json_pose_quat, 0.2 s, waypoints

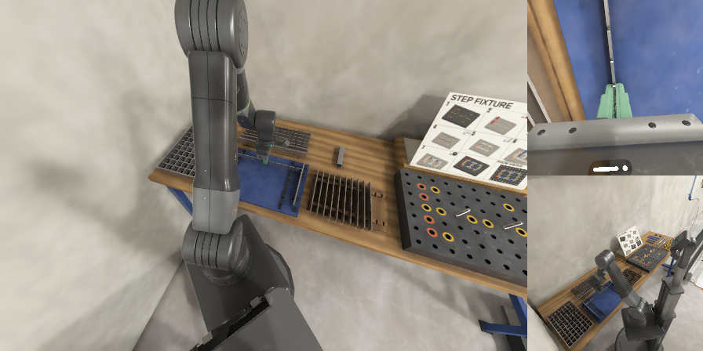R 353 -332 21, 0 1 -100, -65 76 1, 2. Base. Head -32 54. Camera -107 -40 659, 50 -30 -81, -52 -85 0
{"arm": {"position": [0.353, -0.332, 0.021], "rotation": [0.001, -0.343, 0.939, 0.005], "gripper": 0.002}, "base": [0.000, 0.000, 0.000], "head": [-0.551, 0.948]}

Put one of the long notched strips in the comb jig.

{"arm": {"position": [0.354, -0.332, 0.020], "rotation": [0.004, -0.343, 0.939, 0.002], "gripper": 0.000}}
